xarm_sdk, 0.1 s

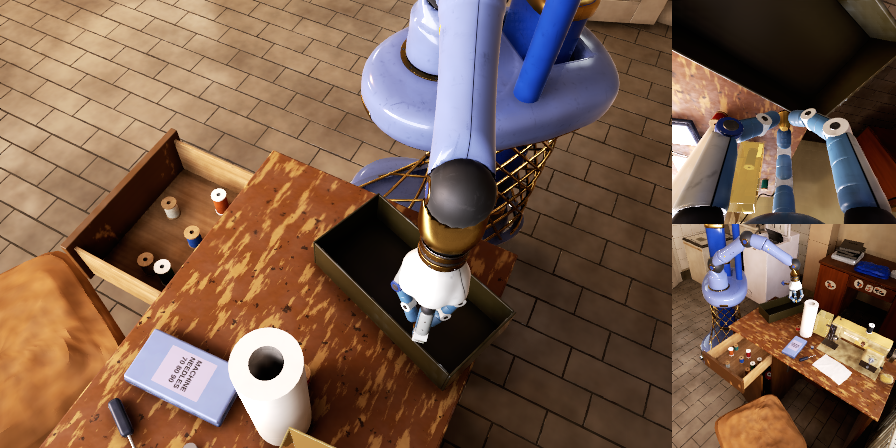R 319 547 263, 9 14 -99, -47 88 8, 12, tips 0 -14 146, 13 7 146, -12 7 146. Camera 521 802 978, -16 -52 -84, -96 29 0
arm.set_servo_cartesian([319.5, 546.7, 262.7, 175.4, 8.2, -152.3])
arm.set_gripper_position(75)
arm.move_thumb(0.0, -13.9, 145.9)
arm.move_index(12.8, 7.2, 146.2)
arm.move_middle(-12.1, 7.1, 146.0)

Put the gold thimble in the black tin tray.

arm.set_servo_cartesian([293.2, 533.1, 254.3, 177.3, 5.1, -152.1])
arm.set_gripper_position(59)
arm.move_thumb(0.0, -12.5, 145.2)
arm.move_index(12.0, 5.6, 145.2)
arm.move_middle(-11.3, 6.8, 145.2)
